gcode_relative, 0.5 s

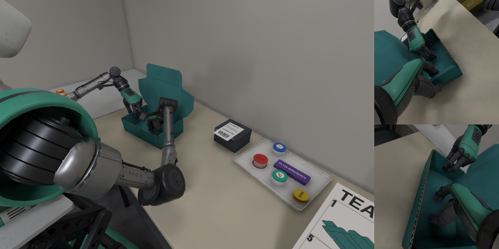R 519 -44 17, 1 0 -100, 36 93 0, 42, tips 15 17 124, 24 74 125, 6 74 125, -10 41 61, -22 40 55. L 545 115 53, 0 0 -100, 10 99 1, 14, tips 16 -34 122, 23 -62 124, 6 -63 124, -10 -43 55, -22 -41 51. Base. Camera -36 -558 576, 70 43 -57, 51 -86 -2

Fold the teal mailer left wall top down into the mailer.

T1 G91 G1 X0.0 Y0.0 Z0.0 A0.0 B0.0 C0.0 S27.4
T1 M100 (thumb) 0.1 1.1 -0.2
T1 M100 (index) 0.5 -0.3 -0.2
T1 M100 (middle) 0.1 -0.4 -0.1
T1 M100 (ring) 0.0 0.0 2.1
T1 M100 (little) 0.9 -1.3 2.2
T2 G91 G1 X1.9 Y-0.9 Z-1.9 A0.0 B0.0 C0.0 S22.8
T2 M100 (thumb) -1.1 6.0 1.5
T2 M100 (index) 0.0 -2.5 1.1
T2 M100 (middle) 0.0 -2.2 1.1
T2 M100 (ring) 0.3 3.2 9.1
T2 M100 (little) -0.3 1.8 5.8
